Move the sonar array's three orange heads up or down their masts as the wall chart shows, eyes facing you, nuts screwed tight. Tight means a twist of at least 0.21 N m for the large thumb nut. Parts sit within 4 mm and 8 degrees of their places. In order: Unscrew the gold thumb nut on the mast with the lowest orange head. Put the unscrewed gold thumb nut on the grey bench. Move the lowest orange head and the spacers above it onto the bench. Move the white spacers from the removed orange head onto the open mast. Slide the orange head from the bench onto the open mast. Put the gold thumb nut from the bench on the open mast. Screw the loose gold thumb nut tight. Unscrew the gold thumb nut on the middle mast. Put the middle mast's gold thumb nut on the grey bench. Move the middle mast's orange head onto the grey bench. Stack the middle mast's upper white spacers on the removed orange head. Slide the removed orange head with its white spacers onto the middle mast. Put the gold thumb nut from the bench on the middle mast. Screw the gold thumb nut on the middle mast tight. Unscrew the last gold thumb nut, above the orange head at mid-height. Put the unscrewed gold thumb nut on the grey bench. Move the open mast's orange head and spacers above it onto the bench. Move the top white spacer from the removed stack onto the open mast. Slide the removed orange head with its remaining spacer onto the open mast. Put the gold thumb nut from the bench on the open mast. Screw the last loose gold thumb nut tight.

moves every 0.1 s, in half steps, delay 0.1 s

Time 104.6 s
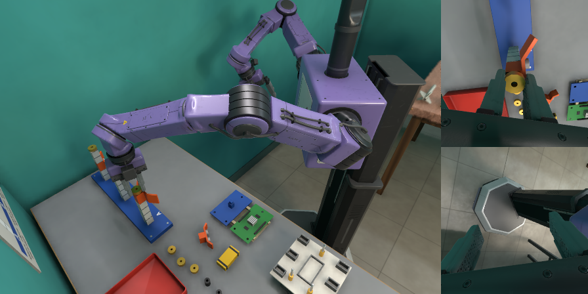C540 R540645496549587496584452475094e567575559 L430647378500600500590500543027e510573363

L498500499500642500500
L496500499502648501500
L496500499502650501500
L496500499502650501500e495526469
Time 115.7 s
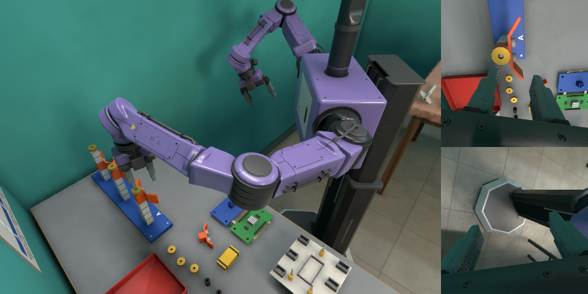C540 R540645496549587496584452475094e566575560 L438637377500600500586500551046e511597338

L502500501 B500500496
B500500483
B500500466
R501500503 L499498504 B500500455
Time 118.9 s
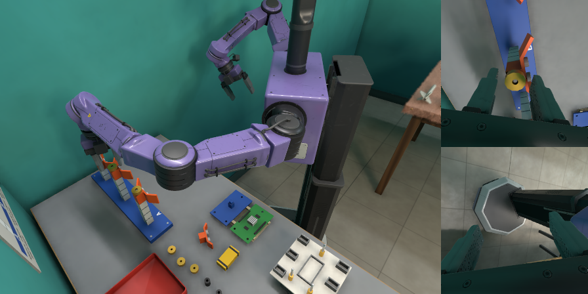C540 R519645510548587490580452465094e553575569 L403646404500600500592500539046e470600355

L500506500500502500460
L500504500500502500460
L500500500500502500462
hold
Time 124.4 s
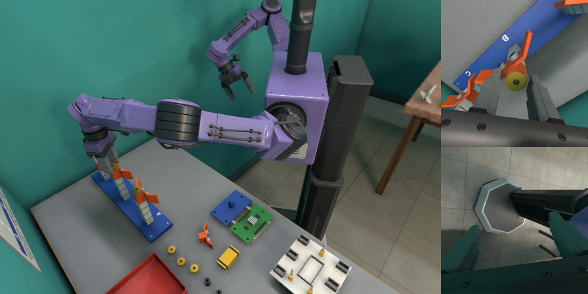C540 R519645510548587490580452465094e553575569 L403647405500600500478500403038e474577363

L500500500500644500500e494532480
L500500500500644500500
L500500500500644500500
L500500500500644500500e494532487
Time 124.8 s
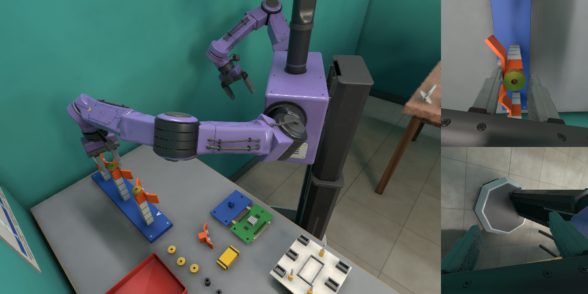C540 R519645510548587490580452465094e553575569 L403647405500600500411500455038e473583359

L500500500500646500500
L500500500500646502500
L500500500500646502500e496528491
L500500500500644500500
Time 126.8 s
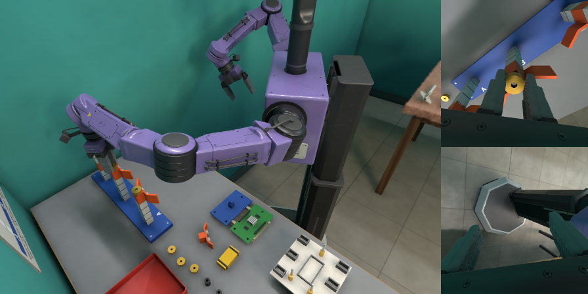C540 R519645510548587490580452465094e553575569 L403647404500600500492500600027e471595356

L503500505500354500500
L503500505500354500500
L501500506500354500500e504472509
L501500506500354500500
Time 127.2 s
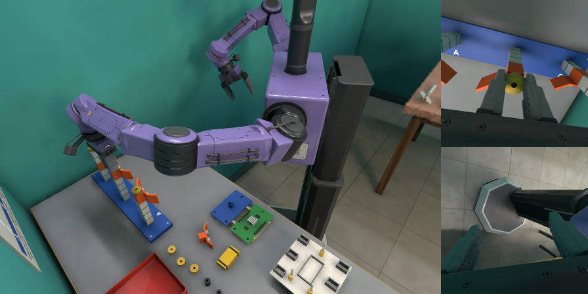C540 R519645509548587490580452465094e553575569 L403647403500600500418500557027e472590356

L500500508500354500500
L498500510500354500500e504472513
L496500509500354500500e503472517
L496500509502354500500e503472515
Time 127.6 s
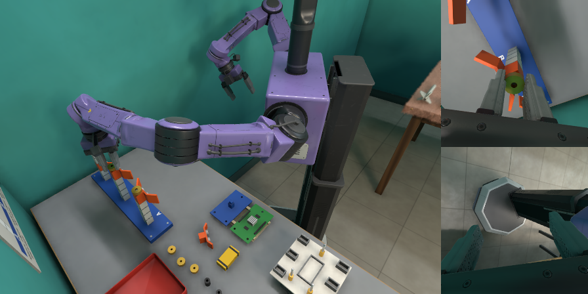C540 R520645509548587490580452465094e553575569 L404647403500600499404500473027e473585358

L494500509502354502500e507470516
L492500509502354502500e507468518
L493500507500354502500e506468522
L491500506500354502500e508466524
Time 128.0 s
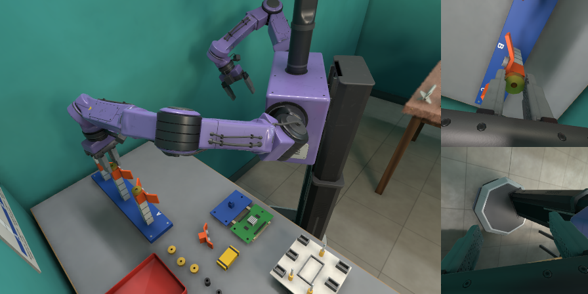C540 R520645509547587490580452465094e553575569 L404647404501600500459500409027e474580360

L491500506500354502500e507468526
L489500504500354502500e509466528
L489500502500354502500e508466532
L489500502500354502500e508468534
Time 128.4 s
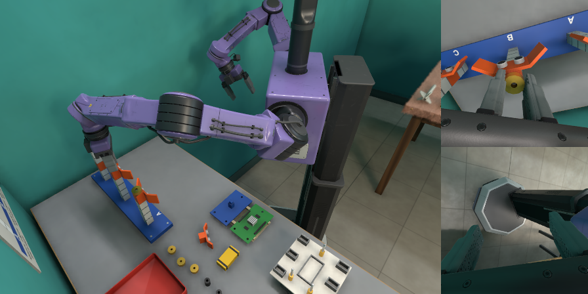C540 R520645510547587490580452465094e553575569 L404647404501600500544500410027e475575365

L490500500498354502500e509470536
L492500500498362502500e509472536
L492500499498404502500
L494500499498450502500
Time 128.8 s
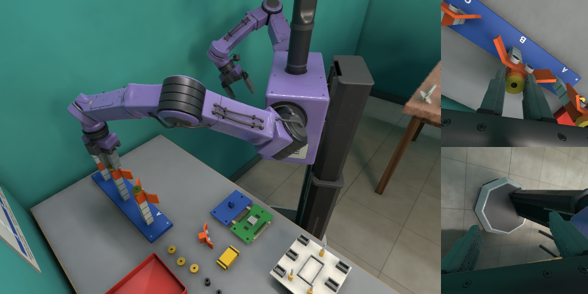C540 R520645510548587490580452465094e553575569 L404647405500600501597500474027e476569370

hold
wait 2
L498500500500500500500
hold
hold
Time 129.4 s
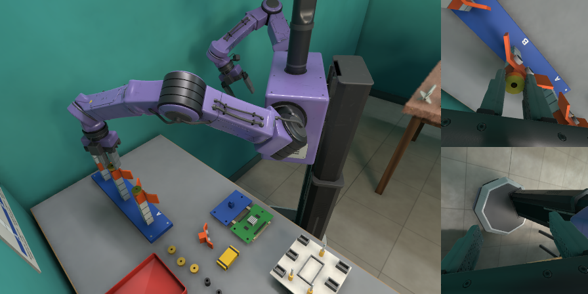C540 R519645510548587490580452465094e553575569 L404647405501600500599500487027e477568372

hold
L500500500
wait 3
L500500500500508500511
L498500498500550502500
L496500497500596502500
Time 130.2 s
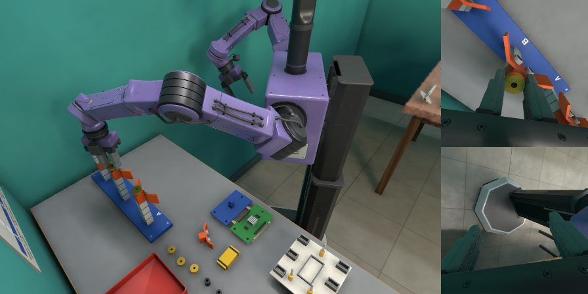C540 R519645510548587490580452465094e553575569 L404647405500600500599500485038e477568372

L496500497500632500500e490530466
L498502498500642500500
L498500500500644500500
L500500500500644500500e492534470
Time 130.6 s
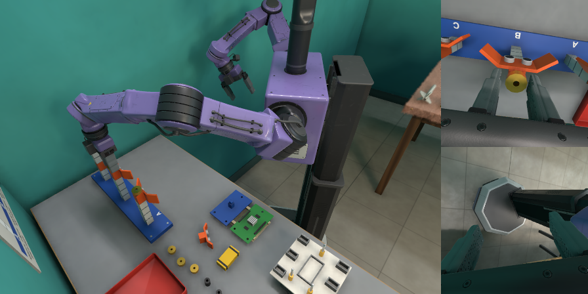C540 R519645510548587490580452465094e553575569 L403647404500600500561500421038e476572367

L500500500500644500500
L500500500500644500500
L500500500500646500500e492532478
L500500500500646500500
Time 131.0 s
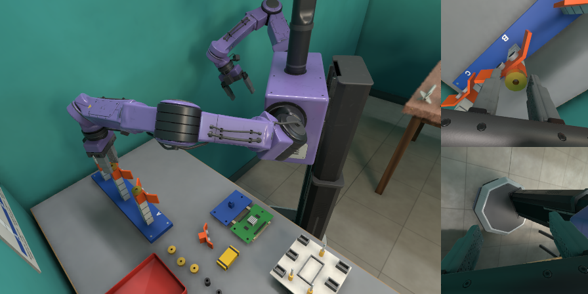C540 R519645510548587490580452465094e553575569 L403647405500600500478500402038e474577362

L500500500500646500500
L500500500500644500500e493534482
L500500500500644500500
L500500500500644500500
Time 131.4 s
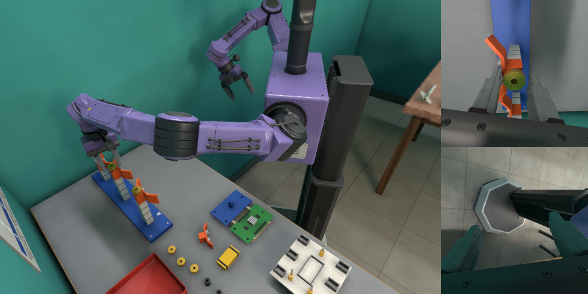C540 R519645510548587490580452465094e553575569 L403647405500600500411500455038e473583359

L500500500500644500500e494530491
L500500500500644502500
L500500500500646502500
L500500500500646500500e495528493
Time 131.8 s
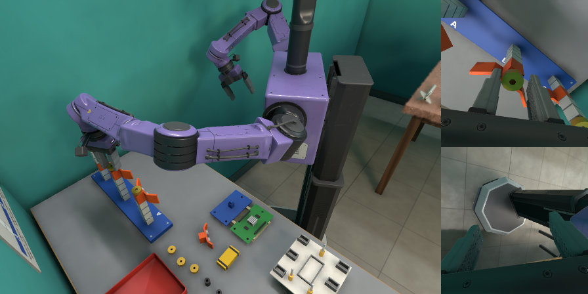C540 R519645510548587490580452465094e553575569 L403647405500600500408500540038e472588357

L500500500500646500500
L500500500500644500500e495532493
L500500500500644500500
L502500500500644500500
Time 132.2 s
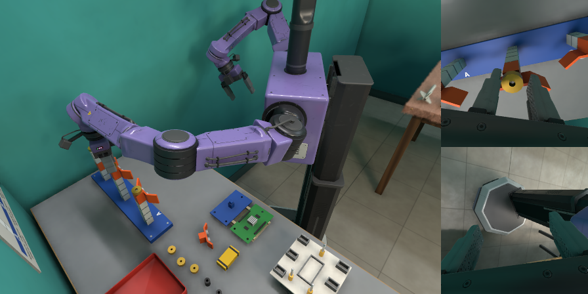C540 R519645510548587490580452465094e553575569 L403647405500600500472500596038e471593356

L500500500500644500500e496530497
L500500500500646500500
L500500500500646500500
L500500500500630500462
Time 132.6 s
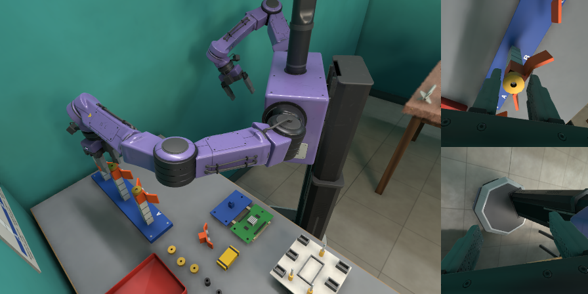C540 R519645510548587490580452465094e553575569 L403647405500600500556500583038e471598355

L500500500500548500500e500512498
L500500500500452500500
L500500500500382500500
L500500500500360500500e506472499
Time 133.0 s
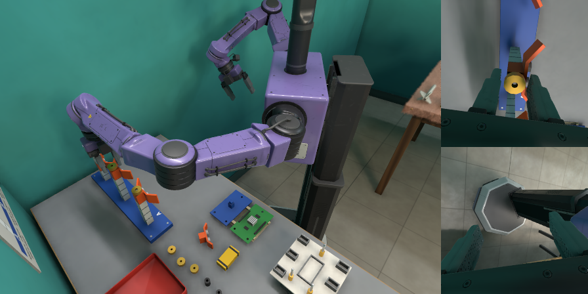C540 R519645510548587490580452465094e553575569 L403647404500600500571500571038e470600355

L502500500500356500500
L502498500500356500500e504478501
L502498502500354500500
L502498502500356500500
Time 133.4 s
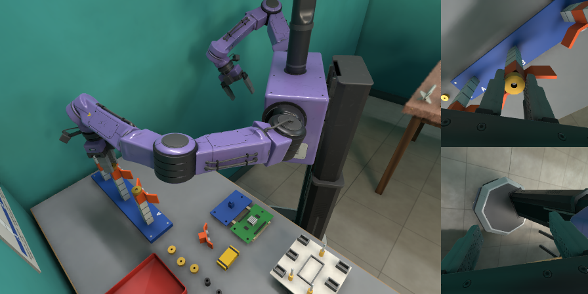C540 R519645510548587490580452465094e553575569 L403647404500600500491500600029e471595356

L501498504500356500500e505472505
L501498504500356500500
L501498506500354500500
L501498506500354500500e504474509
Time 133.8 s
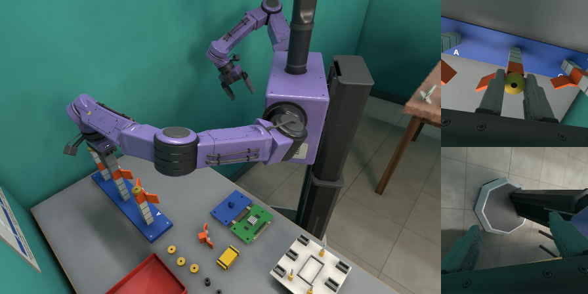C540 R519645509548587490580452465094e553575569 L403647403500600500418500557029e472591356

L498498508500354500500
L498498508500354500500
L497498507502354500500e506470513
L496498509502354500500e505470515
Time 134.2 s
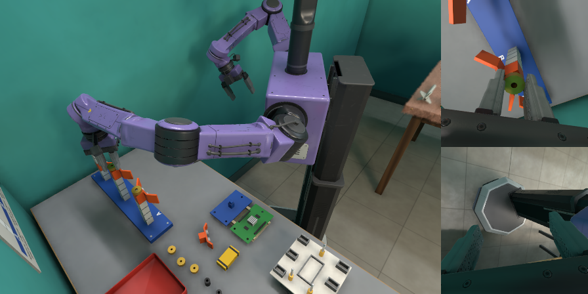C540 R520645509548587490580452465094e553575569 L404647403500600499404500473029e473585358

L494498509502356502500e505472515
L493498507502356502500e506466520
L493498507500356502500e508468520
L495498503500354502500e508468522
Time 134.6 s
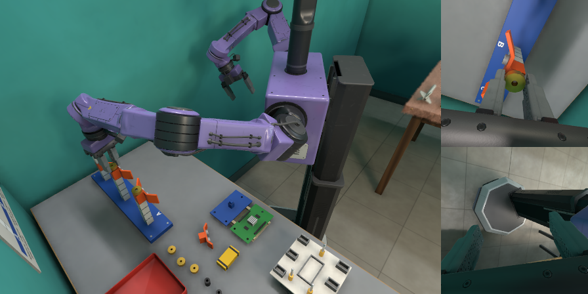C540 R519645510548587490580452465094e553575569 L403647404500600500459500409027e474580361

L497498504500354502500
L499498504500354502500
L499498504500354502500e509466528
L499498506500354502500
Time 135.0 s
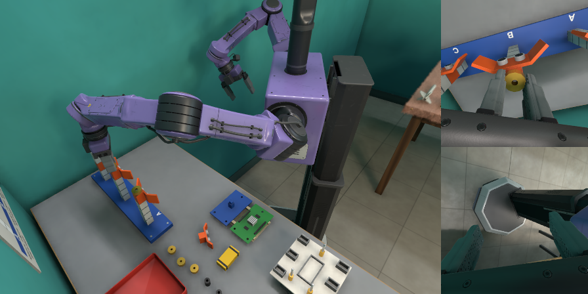C540 R519645509548587490580452465094e553575569 L403647404500600500545500411027e475575365

L499498506500356500500
L497498506500364500500e507474536
L497498506500404502500
L497498506500450502500
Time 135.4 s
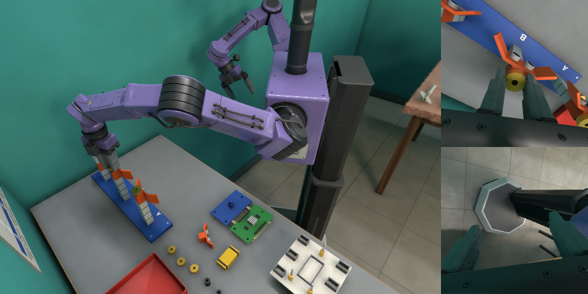C540 R519645509548587490580452465094e553575569 L403647404500600500597499474027e476569371

hold
hold
hold
L500500502500500500500
hold
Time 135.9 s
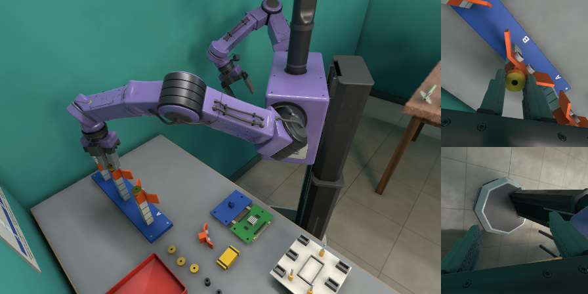C540 R519645509548587490580452465094e553575569 L403647404500600500599500487027e477568372

hold
hold
L500500500500500500500
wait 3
L497500504500552500511
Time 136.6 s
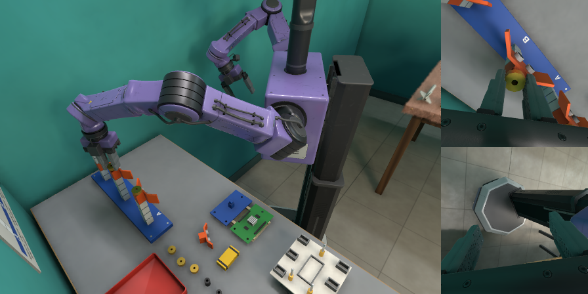C540 R519645510548587490580452465094e553575569 L403647404500600500599500488027e477568372

L497498506500600500500
L497500506502638500500e490530466
L500500502500644500500
L500500500500644500500e491536464
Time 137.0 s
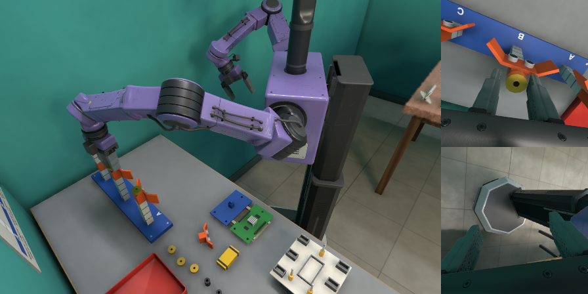C540 R519645510548587490580452465094e553575569 L403646405500600500577500436038e476570369

L500500500500644500500
L500500500500646500500
L500500500500646500500e493532474
L500500500500646500500
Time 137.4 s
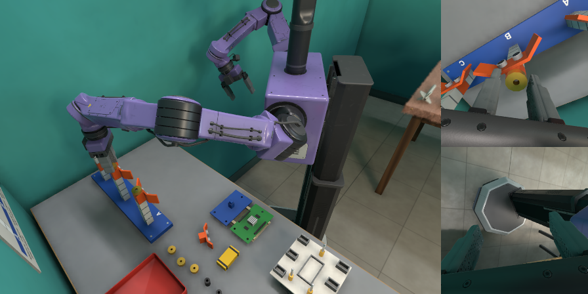C540 R519645510548587490580452465094e553575569 L403646405500600500500500400038e475576364

L500500500500644500500
L500500500500644500500e491534482
L500500500500644500500
L500500498500644500500
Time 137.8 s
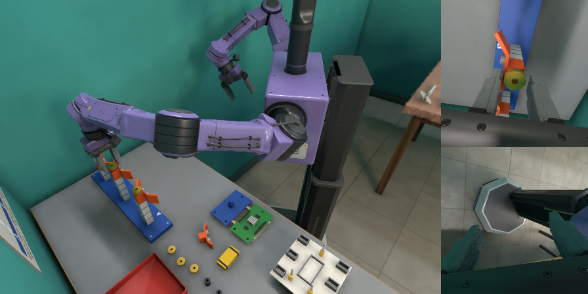C540 R519645510548587490580452465094e553575569 L403646405500600500423500437038e473581360

L500500500500644500500e494532487
L500500500500644500500
L500500500500646500500
L500500500500646502500e496530489
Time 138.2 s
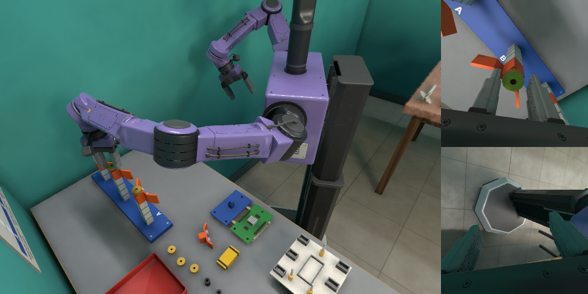C540 R519645510548587490580452465094e553575569 L403646405500600500402500519038e472587357

L500500500500646500500
L500500500500644500500
L500500500500644500500e494526497
L500500500500644500500
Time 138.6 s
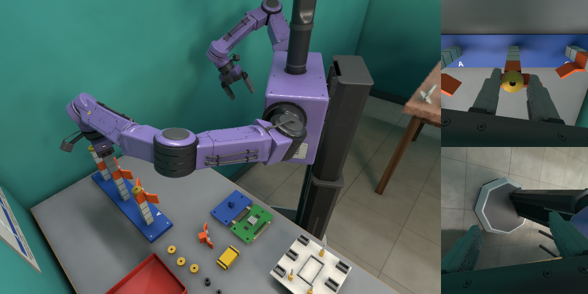C540 R519645510548587490580452465094e553575569 L403646405500600500452500588038e471592356

L502500500500646500500e497532493
L500500500500646500500
L500500500500644500500
L500500500500644500500e496528499
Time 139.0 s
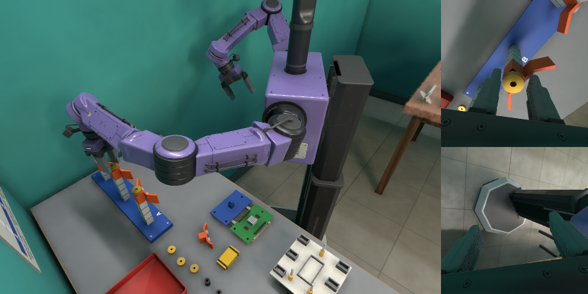C540 R519645510548587490580452465094e553575569 L403646405500600500537500593038e471597355

L500500500500628500462
L500500500500548500500
L500500500500454500500
L498500500500384500500e504478501
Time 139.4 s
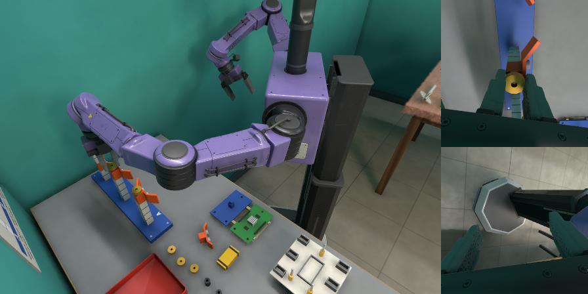C540 R519645510548587490580452465094e553575569 L403646405500600500582500557027e470601355

L500500500500358500500
L500500500500354500500e504476501
L500500500500354502500
L502500502500356500500
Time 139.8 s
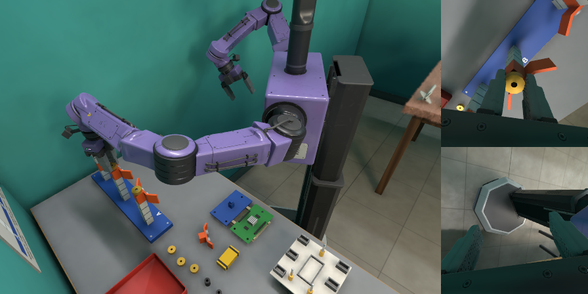C540 R519645510548587490580452465094e553575569 L403646404500600500513500599027e471596356

L502500502500356500500e504478503
L501500504500354500500
L501500504500354500500
L501500506500354500500
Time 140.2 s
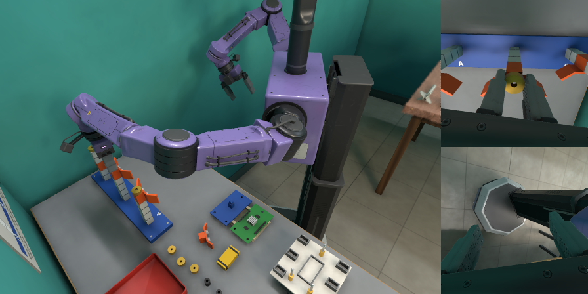C540 R519645509548587490580452465094e553575569 L403646404500600500432500573027e472592356

L501500506500356500500e504472509
L498500508500356500500
L498500510502356500500
L496500509502354500500e503472515
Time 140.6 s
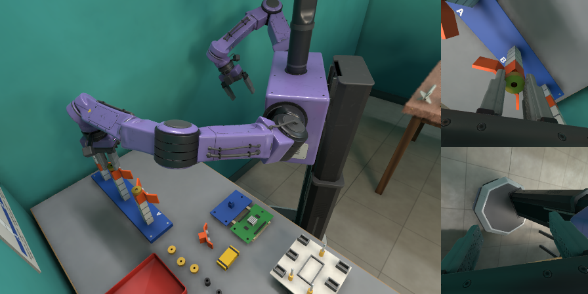C540 R519645509548587490580452465094e553575569 L404646403500600499400500495027e473587357

L496500509502354500500e503474515
L494500509502354500500e503474517
L492500509502356500500e506470520
L493500507500354502500e506468522
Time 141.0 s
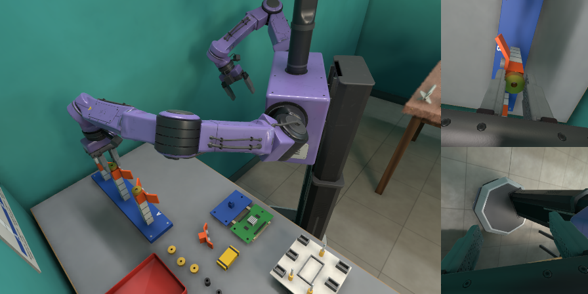C540 R520645509548587490580452465094e553575569 L404646404501600500440500420027e474582360

L493500505500354502500e508468522
L491500504500354502500
L491500504500354502500
L491500502500354502500e509468530
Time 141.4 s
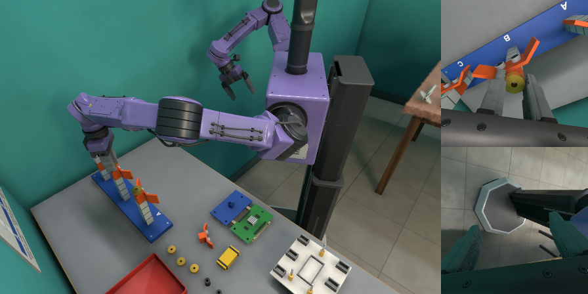C540 R520645510548587490580452465094e553575569 L404646404501600500524500403027e475576363

L491500502500354502500e509470530
L492500500500356502500e509470530
L492500500500364502500e508472534
L494500501500404502500e505480525
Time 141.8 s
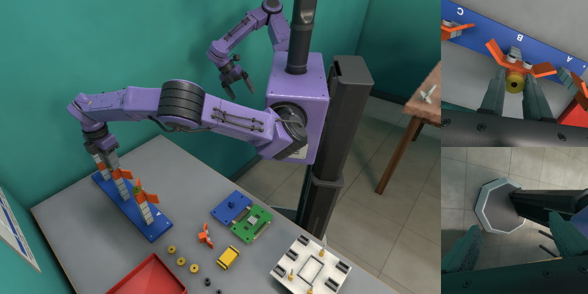C540 R520645510548587490580452465094e553575569 L404646405501600501590499456027e476571369

L494500499500450502500
hold
hold
hold
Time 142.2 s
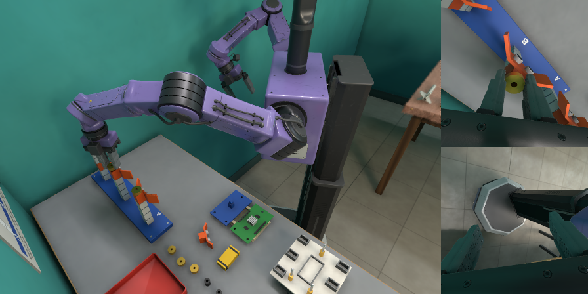C540 R519645510548587490580452465094e553575569 L404646405501600501599500487027e477568372

L498500500500500500500
hold
hold
hold
L500500500500500500500
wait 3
L498500500498550502511
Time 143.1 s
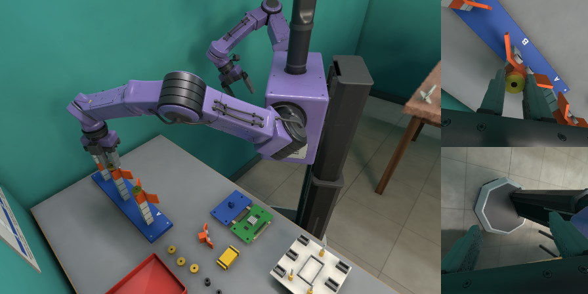C540 R519645510548587490580452465094e553575569 L404646405501600501599500488027e477568372

L496500499500600502500
L496500499500636502500e490530466
L496502497500642500500
L498500498500642500500
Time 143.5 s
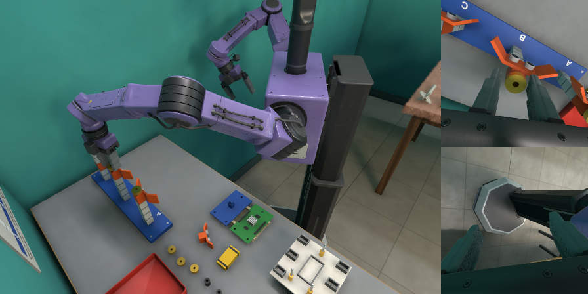C540 R519645510548587490580452465094e553575569 L403646405500600500584500445038e476570369

L500500498500644500500e492532470
L502500500500644500500
L500500500500644500500e491534474
L500500500500642500500
